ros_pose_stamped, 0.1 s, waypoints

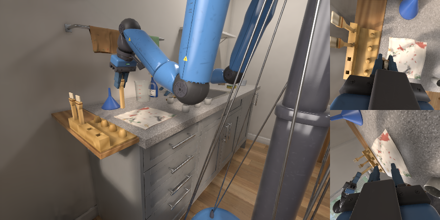R 510 -97 1023, 13 79 -60, -34 -53 -78, 35. L 487 210 1097, 42 1 -91, 1 -100 0, 17. Base. Camera -110 573 1199, 64 -70 -31, -74 -68 1
right_pose: {position: {x: 0.5104, y: -0.0968, z: 1.0226}, orientation: {x: -0.875, y: 0.182, z: 0.020, w: 0.448}}
right_gripper: {position: 0.0347}
left_pose: {position: {x: 0.4872, y: 0.2104, z: 1.0974}, orientation: {x: -0.976, y: -0.004, z: -0.218, w: 0.002}}
left_gripper: {position: 0.0173}
base: {forward: 0.0000, left: 0.0000, turn_left: 0.000}

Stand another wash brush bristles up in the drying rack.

right_pose: {position: {x: 0.5123, y: -0.1032, z: 1.0214}, orientation: {x: -0.885, y: 0.160, z: -0.015, w: 0.437}}
left_pose: {position: {x: 0.4858, y: 0.2169, z: 1.0974}, orientation: {x: -0.977, y: -0.005, z: -0.215, w: 0.003}}
left_gripper: {position: 0.0003}
base: {forward: 0.0000, left: 0.0003, turn_left: 0.000}
